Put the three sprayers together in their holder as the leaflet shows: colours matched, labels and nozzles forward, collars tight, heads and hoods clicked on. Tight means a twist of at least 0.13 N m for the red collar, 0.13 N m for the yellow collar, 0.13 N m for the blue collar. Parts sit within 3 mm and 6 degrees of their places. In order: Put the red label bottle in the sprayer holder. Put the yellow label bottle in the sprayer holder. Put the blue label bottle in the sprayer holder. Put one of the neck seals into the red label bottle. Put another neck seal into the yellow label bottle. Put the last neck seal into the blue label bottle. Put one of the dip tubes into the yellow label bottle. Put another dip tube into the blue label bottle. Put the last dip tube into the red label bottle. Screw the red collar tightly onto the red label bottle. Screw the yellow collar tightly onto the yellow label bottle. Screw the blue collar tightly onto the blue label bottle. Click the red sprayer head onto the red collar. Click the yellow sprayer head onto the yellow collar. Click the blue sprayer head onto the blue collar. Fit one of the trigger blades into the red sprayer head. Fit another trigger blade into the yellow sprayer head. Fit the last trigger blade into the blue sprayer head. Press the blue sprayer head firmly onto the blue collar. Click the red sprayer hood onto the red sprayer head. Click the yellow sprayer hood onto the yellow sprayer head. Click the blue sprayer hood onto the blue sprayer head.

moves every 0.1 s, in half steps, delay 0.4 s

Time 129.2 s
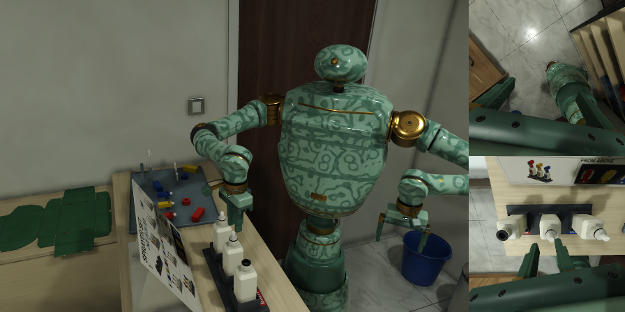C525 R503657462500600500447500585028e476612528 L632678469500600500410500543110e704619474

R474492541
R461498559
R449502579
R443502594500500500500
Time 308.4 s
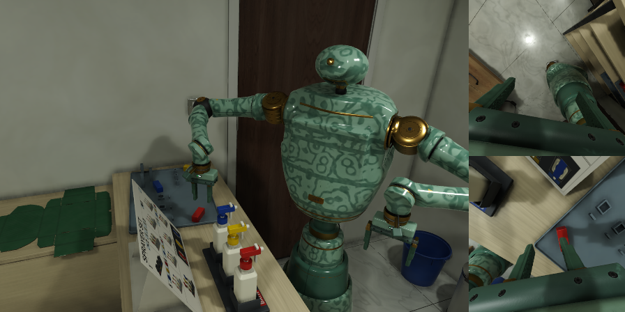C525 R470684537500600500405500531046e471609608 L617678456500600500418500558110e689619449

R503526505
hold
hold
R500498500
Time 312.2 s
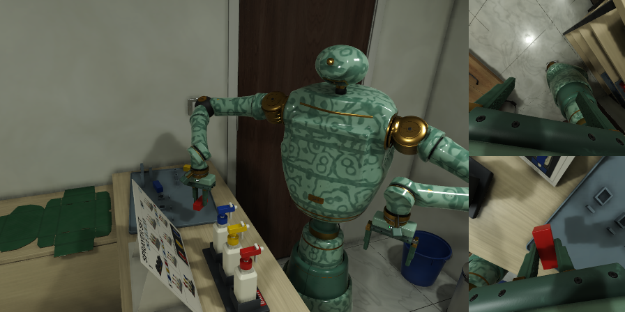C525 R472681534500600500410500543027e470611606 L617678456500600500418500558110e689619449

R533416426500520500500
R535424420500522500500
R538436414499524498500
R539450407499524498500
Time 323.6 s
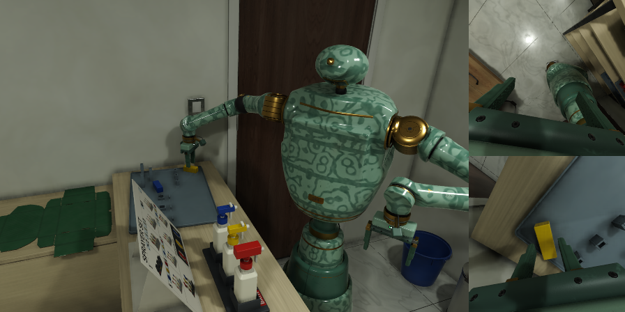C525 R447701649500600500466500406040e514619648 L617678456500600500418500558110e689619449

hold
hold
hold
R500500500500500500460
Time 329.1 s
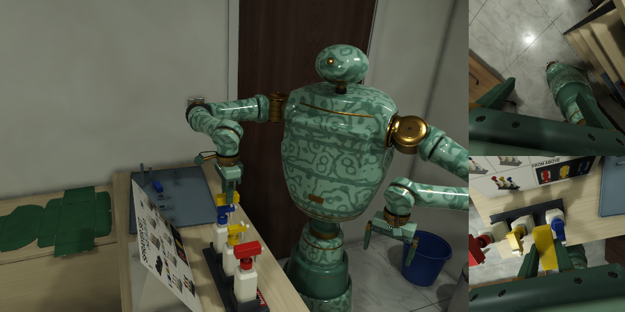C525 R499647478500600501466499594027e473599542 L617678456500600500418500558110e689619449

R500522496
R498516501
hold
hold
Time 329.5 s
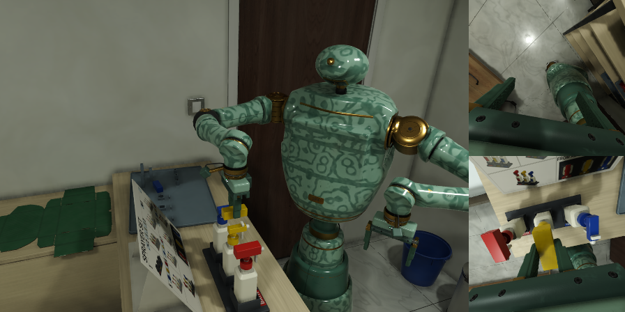C525 R503649465500600501466500594027e479602532 L617678456500600500418500558110e689619449

hold
R499506503
R498516501500502500500
R498522501
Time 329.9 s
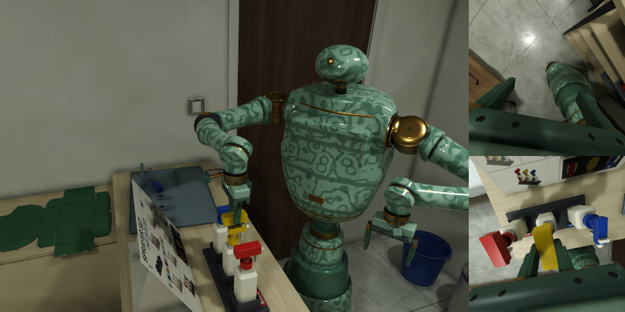C525 R503652464500600500466500594027e479603532 L617678456500600500418500558110e689619449

R500522500
R500518500
R500516500
hold
R501504502
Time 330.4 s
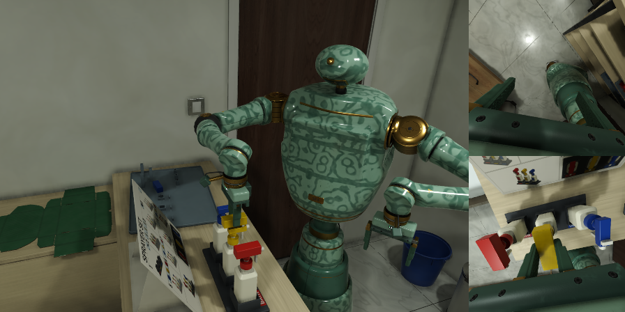C525 R502655464500600500467500594027e479606532 L617678456500600500418500558110e689619449

hold
hold
R500506500
R498512501
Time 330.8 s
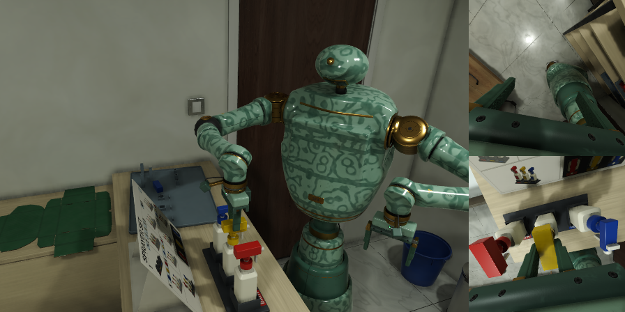C525 R502658464500600500467500594027e479607532 L617678456500600500418500558110e689619449

R498514501
R500512500
hold
hold
R500502500
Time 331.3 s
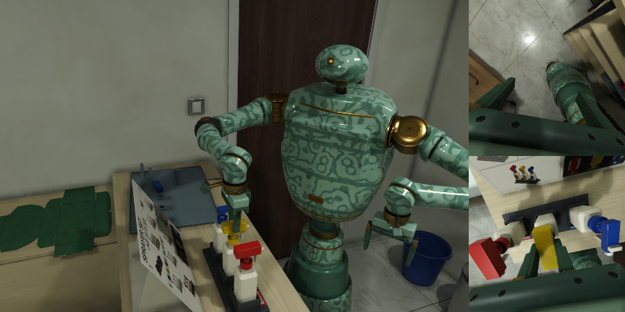C525 R502660464500600500467500594027e479608533 L617678456500600500418500558110e689619449

R500496500
R501490502
R503484501
hold
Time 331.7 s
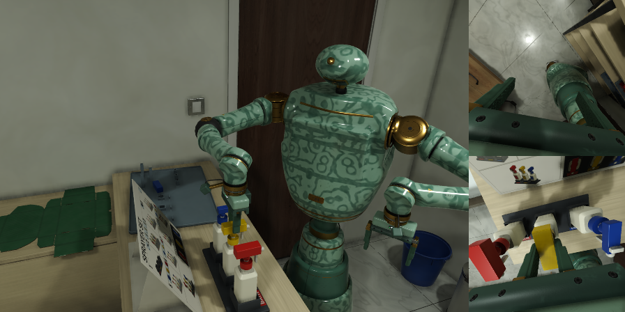C525 R502660464500600500467500594027e479608532 L617678456500600500418500558110e689619449

hold
hold
R500504500
R501508502
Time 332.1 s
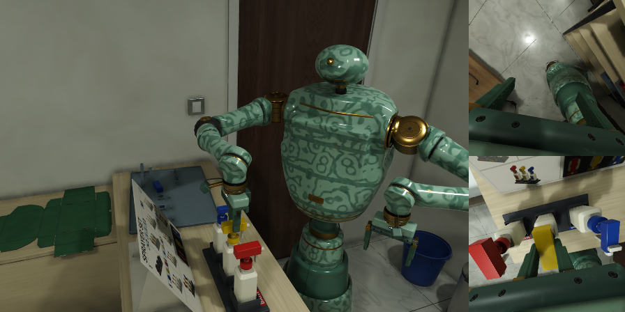C525 R502658464500600500467500594027e479607532 L617678456500600500418500558110e689619449

R501508502
R499506503500500500518
R501504502
R501502502
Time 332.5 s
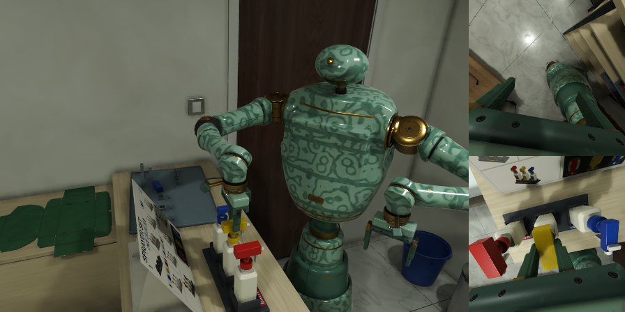C525 R502659464500600500467500594027e479607532 L617678456500600500418500558110e689619449

hold
hold
hold
R503482501
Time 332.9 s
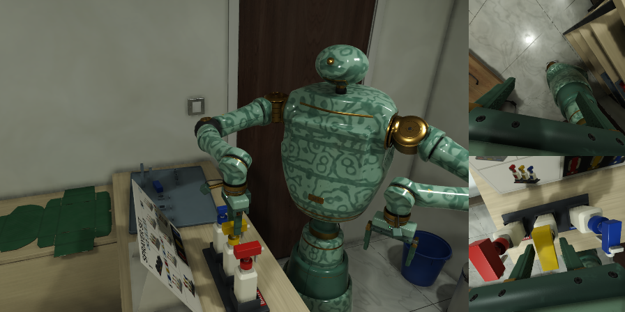C525 R502660464500600500467500594045e479608532 L617678456500600500418500558110e689619449

R502464504500498500500
R492450518500490500500
R480450535500480500500
R464462556500466500500e467494554
R451480574500454500500
R444490586500446500500
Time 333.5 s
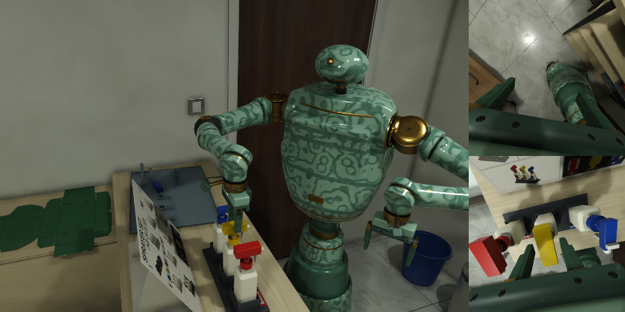C525 R503656465500600500466500594045e478604534 L617678456500600500418500558110e689619449

R441494593502442499500
R439498598503440501500
R440506600503440501500
R438514597503440501500e487530602
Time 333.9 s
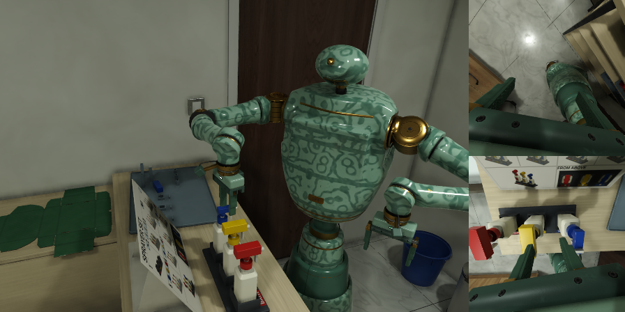C525 R494649477500600499442501582045e470604548 L617678456500600500418500558110e689619449

R438524597503438501500
R440532596503438501500
R442536595502440499500
R443536594500442500500
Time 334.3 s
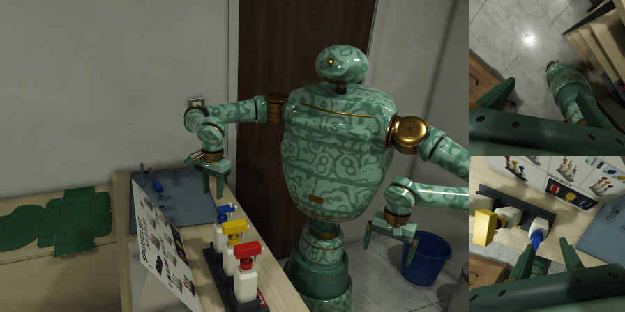C525 R482649497500600499413500550045e465608569 L617678456500600500418500558110e689619449

R443536592501440502500
R443536589501442502500
R443538592503444501500
R443538592500452500500
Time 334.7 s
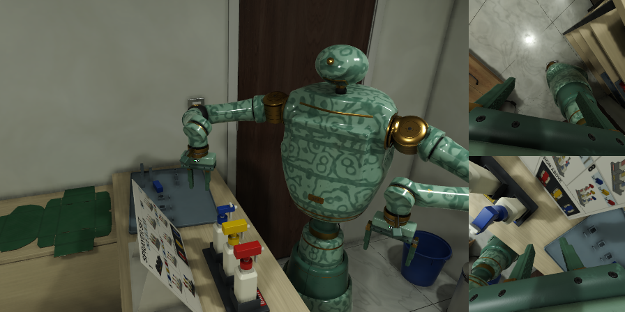C525 R469656517501600500400501507045e466612591 L617678456500600500418500558110e689619449

R444540591500462500500
R444540591500476500500
R444540591501488502500
R443538592
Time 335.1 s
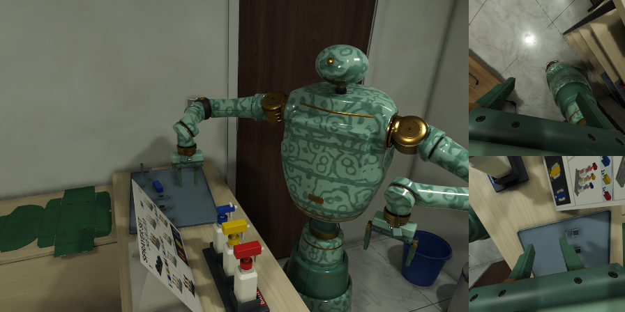C525 R455665538500600500407500464045e471607609 L617678456500600500418500558110e689619449

R444536591500498500500
R447534592
R446534590
R443536589
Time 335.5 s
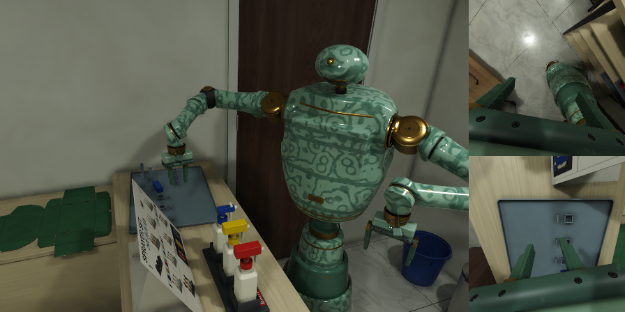C525 R445673555500600500412500453045e476599619 L617678456500600500418500558110e689619449

R441540588
R441540588
R441540586
R447536583
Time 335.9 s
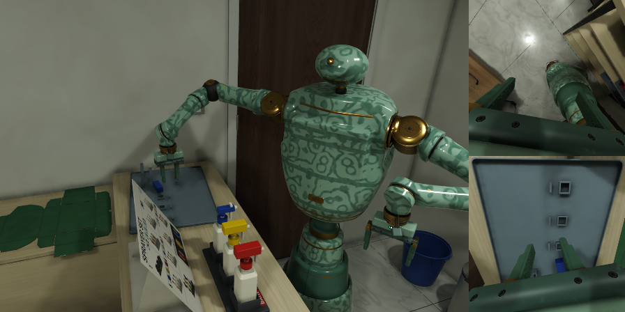C525 R433680574500600500412500453045e478595622 L617678456500600500418500558110e689619449

R453532573
R466534555
R479538534
R491534514
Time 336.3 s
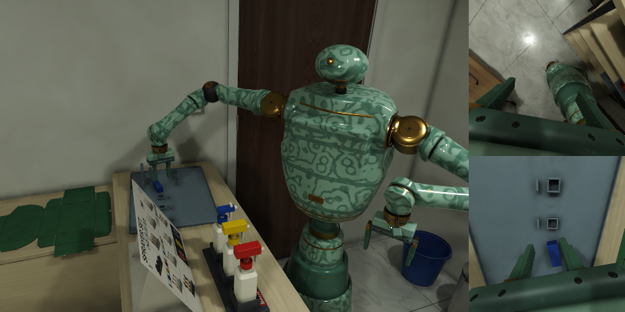C525 R420689592501600500412500453045e477599620 L617678456500600500418500558110e689619449

R498526501
R502514499
R502504499
hold
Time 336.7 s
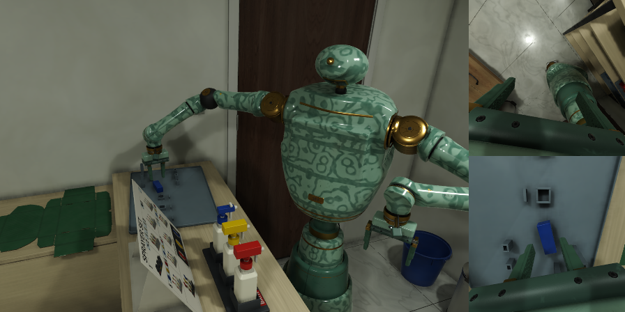C525 R414696603500600500412500453045e475606617 L617678456500600500418500558110e689619449

hold
hold
R501512502
R502526504
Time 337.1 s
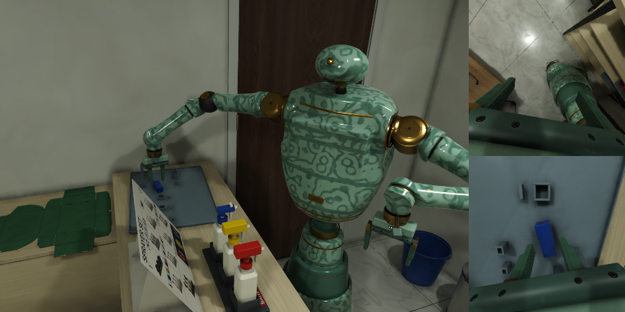C525 R414698602500600500412500453045e475607616 L617678456500600500418500558110e689619449

R502534504
R501532502
R501526502
R501516502
hold
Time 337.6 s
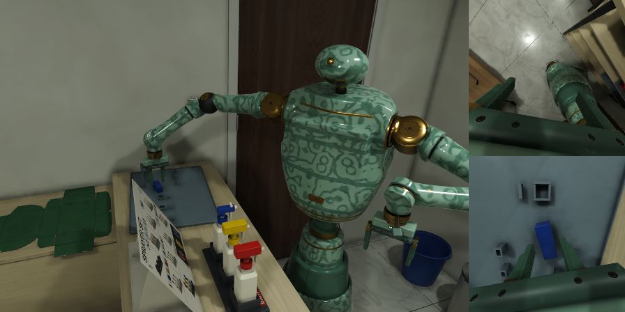C525 R414702603500600500412500453045e474610615 L617678456500600500418500558110e689619449

R500502500
hold
R500500500500498500460
R500498500500498500460
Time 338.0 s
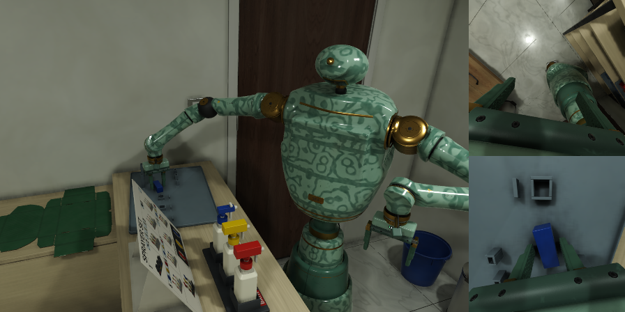C525 R414707603500600500412500453045e474613613 L617678456500600500418500558110e689619449

R502498499500500500469
hold
R500498500
R498488501
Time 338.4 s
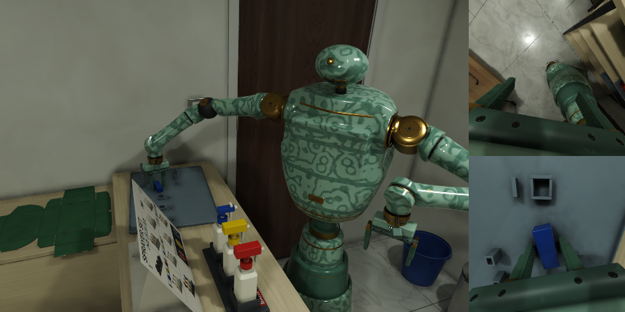C525 R414707603500600500412500452027e474613613 L617678456500600500418500558110e689619449

R500476500
R501464502
R501462502
R500470500
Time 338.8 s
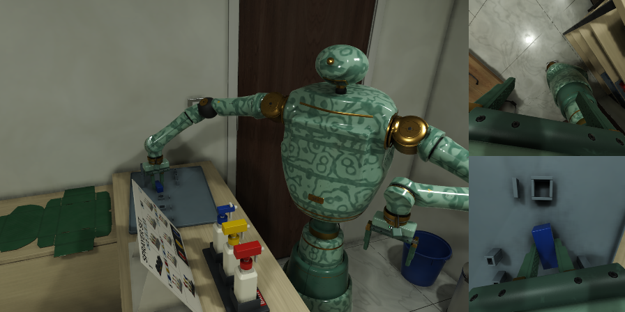C525 R414707603500600500412500452027e474612614 L617678456500600500418500558110e689619449

R502480499
hold
R500496500
hold
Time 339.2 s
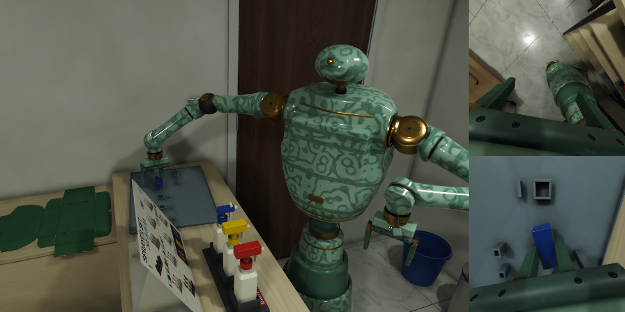C525 R414700603500600500412500452027e475607616 L617678456500600500418500558110e689619449

hold
R511492487500506500500
R522484470500514500500
R536474449500522500500
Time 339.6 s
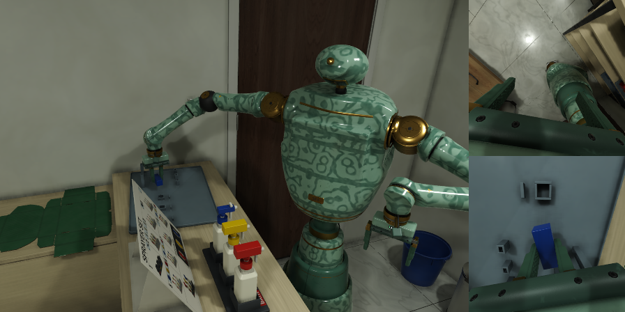C525 R414698603500600500412500452027e475606617 L617678456500600500418500558110e689619449

R547466432500530500500
R557460420500536500500
R563458414499538498500
R566456415499536498500e509484513
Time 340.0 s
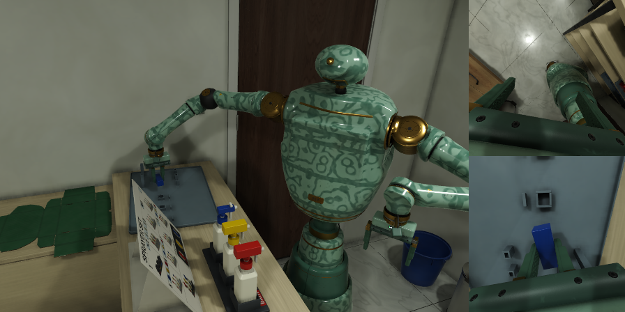C525 R419694595500600500407500463027e476602619 L617678456500600500418500558110e689619449

R565454413499538498500
R562454412499538498500
R560456413499538498500
R560456413499538498500
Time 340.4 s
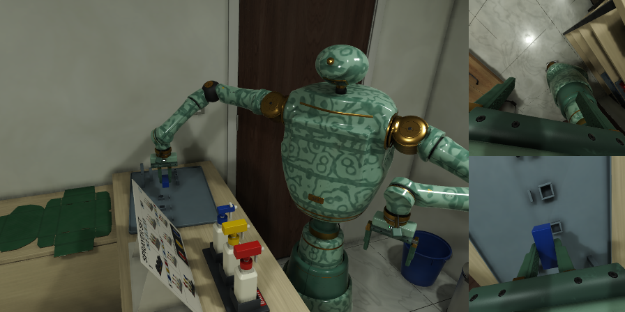C525 R430687580499600501401499486027e478596622 L617678456500600500418500558110e689619449

R560454413499538498500
R562452412499538498500
R561454415499538498500
R559456414500538500500
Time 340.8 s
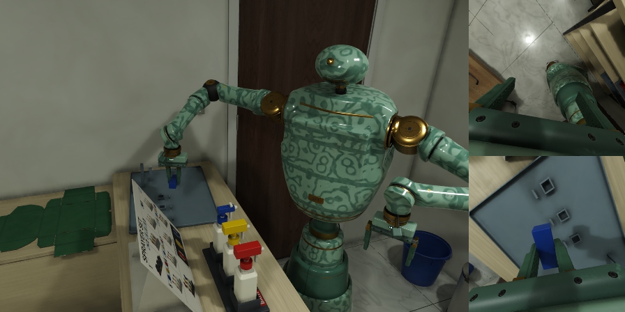C525 R443677562499600500401499514027e477596621 L617678456500600500418500558110e689619449

R558456413502538499500
R559456412501538497500
R560458413499538498500
R559458412500538500500
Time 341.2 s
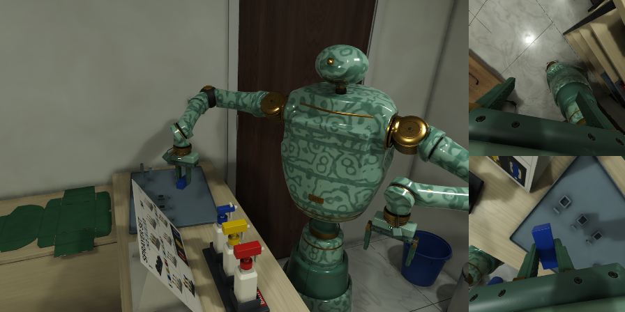C525 R456667544499600500409499541027e473604614 L617678456500600500418500558110e689619449

R559458412500538500500
R559456412500540500500
R560458413499540498500
R559462416499538498500
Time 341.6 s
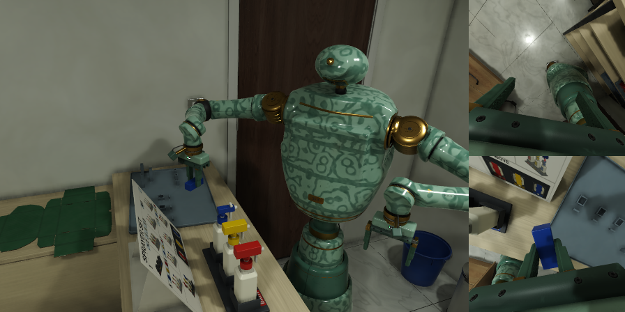C525 R469658526500600500423500564027e468613597 L617678456500600500418500558110e689619449

R561468415498538501500
R557480420498536501500
R550492428497530499500
R539508445499522498500
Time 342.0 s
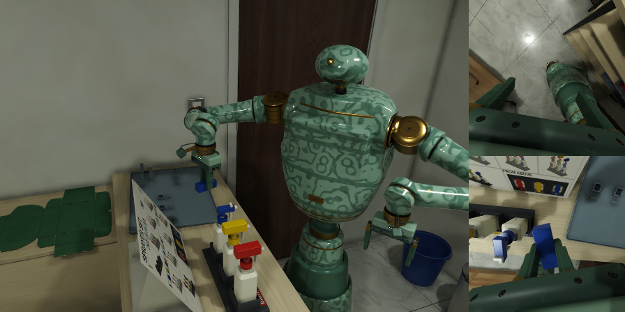C525 R481650507500600501444500583027e465611575 L617678456500600500418500558110e689619449

R527520465499516498500
R512524484
R503522496
R500514500
